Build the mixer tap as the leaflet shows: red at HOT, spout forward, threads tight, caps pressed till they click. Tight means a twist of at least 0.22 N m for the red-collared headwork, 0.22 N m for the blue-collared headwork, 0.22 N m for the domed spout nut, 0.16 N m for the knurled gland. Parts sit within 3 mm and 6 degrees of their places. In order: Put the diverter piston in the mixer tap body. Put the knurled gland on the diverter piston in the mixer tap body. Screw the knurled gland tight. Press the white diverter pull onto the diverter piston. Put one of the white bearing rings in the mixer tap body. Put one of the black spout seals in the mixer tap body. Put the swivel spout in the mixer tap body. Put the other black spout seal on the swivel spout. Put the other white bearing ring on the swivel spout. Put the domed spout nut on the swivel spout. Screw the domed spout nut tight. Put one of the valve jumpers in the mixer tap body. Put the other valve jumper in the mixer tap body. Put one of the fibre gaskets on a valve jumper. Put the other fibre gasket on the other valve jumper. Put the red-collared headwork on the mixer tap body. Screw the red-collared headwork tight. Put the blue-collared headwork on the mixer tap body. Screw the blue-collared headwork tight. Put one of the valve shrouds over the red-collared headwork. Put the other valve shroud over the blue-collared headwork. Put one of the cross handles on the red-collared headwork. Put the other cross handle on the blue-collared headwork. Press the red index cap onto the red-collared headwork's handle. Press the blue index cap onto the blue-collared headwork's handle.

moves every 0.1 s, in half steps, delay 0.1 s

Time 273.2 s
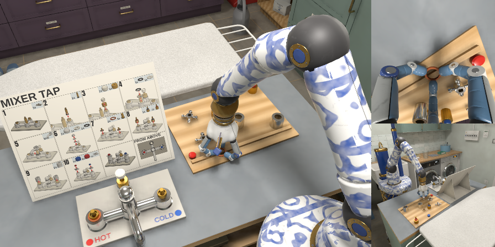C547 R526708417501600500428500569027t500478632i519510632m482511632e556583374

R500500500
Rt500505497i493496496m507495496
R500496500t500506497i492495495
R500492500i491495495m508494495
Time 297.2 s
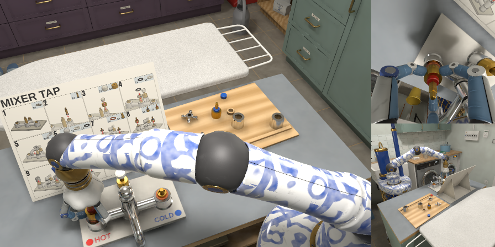C547 R441695362500600500595500532028t500478632i519510632m482510632e514610335

hold
R498500501500500500500
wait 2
R500500500500496500500t500509495i487494493m512491491
R500500500500492500500t500503498i495498498m505497497
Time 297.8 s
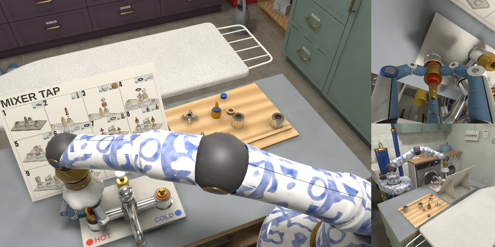C547 R441695362501600500596499528028t500478632i519511632m482510632e514610335

R500500500500488500500t500499500i501500500m500501500
R500500500500484500500i501500500m499501500
R500500500500476500500t500498500i502500500m499501500
R500502500500462500500t500498500i502501500m499501500
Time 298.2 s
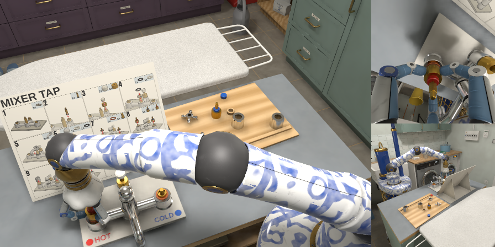C547 R441695362501600500594499535031t500476632i520512632m480511632e514610335

R500500500500434500500t500495501i504502500m496503500
R500500500500406500500t500496500i504502500m495503500
R500498500500392500500t500498500m496502500
R501498502500392500500i501501500m499501500
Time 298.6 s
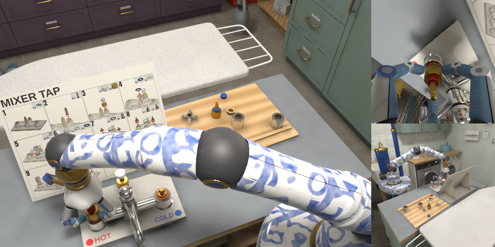C547 R441696362501600500568499573039t500472632i524513632m477513632e515609337

R500500500500390500500
R500500500500390500500
R501500504500390500500
R501498502497392500500
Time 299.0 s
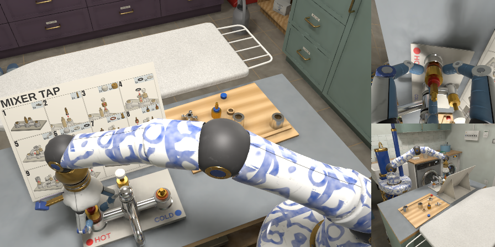C547 R441696362501600501496499600041t500472632i525514632m476514632e516608342

R500500500497390500500
R500500500500390500500
R500500500500390500500
R500498500500392500500
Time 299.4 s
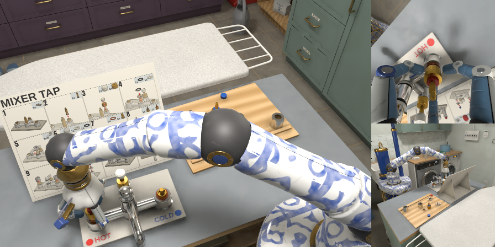C547 R441696362501600501426500567041t500472632i525514632m476514632e517608347

R500498500500392500500
R500498500500390500500
R500500500500392500500
R500500500500390500500
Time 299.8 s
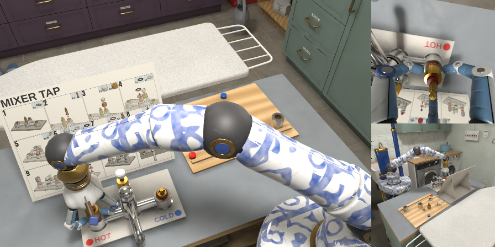C547 R441695362500600501400501494041t500472632i525514632m476514632e517608351

R502500499500390500500
R503500500500390500500
R500500500500392500500
R500500500499392498500
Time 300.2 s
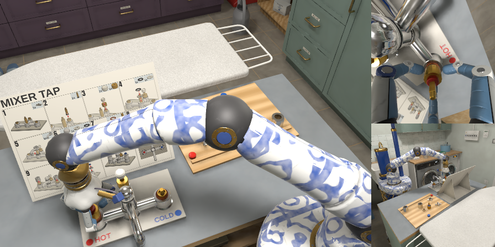C547 R441696362500600501434501425041t500472632i525514632m476514632e518609355

R500500500500390500500
R500498500500390500500
R501500502500390500500
R500500500500392500500
